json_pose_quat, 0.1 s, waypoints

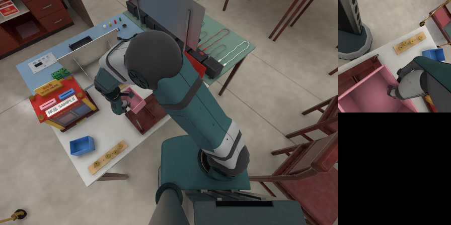R 347 386 1030, 53 -29 -80, -67 43 -60, 0, tips 18 47 122, 21 40 67, 5 39 64. Base. Head 0 66. Camera -1 172 1717, 41 0 -91, 0 -100 0
{"arm": {"position": [0.347, 0.386, 1.030], "rotation": [0.169, -0.459, 0.829, -0.269], "gripper": 0.000, "thumb": [0.018, 0.047, 0.122], "index": [0.021, 0.040, 0.067], "middle": [0.005, 0.039, 0.064]}, "base": [0.000, 0.000, 0.000], "head": [-0.002, 1.151]}

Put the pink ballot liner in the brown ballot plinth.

{"arm": {"position": [0.345, 0.377, 0.913], "rotation": [0.165, -0.452, 0.834, -0.271], "thumb": [0.018, 0.065, 0.113], "index": [0.020, 0.037, 0.067], "middle": [0.006, 0.037, 0.063]}, "head": [-0.013, 1.142]}
